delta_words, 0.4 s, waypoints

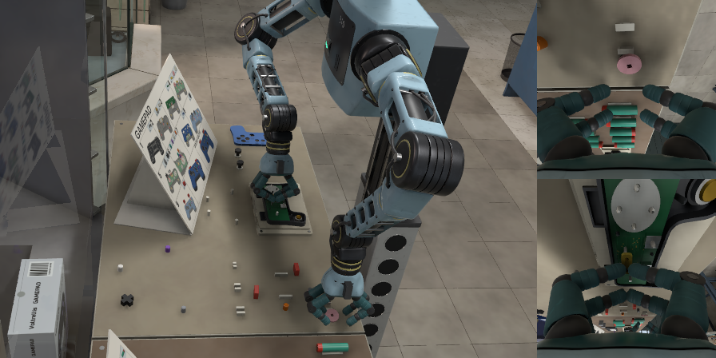R 141 1030 1331, 5 94 -34, 99 0 15, 2, tips 19 -8 110, 19 10 110, -19 7 108, -19 -7 108. L 271 1042 959, 1 98 -20, 100 1 9, 34, tips 19 25 110, 19 -25 109, -19 -25 109, -19 25 110. Base. Camera 1069, 7 58 81, 99 -12 0

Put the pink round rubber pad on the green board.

R away 1 close 1t500503498i500495497m500498499r500501499 L away 2 tipaway 0 open 1t500500500i500500500m500500501r500500500
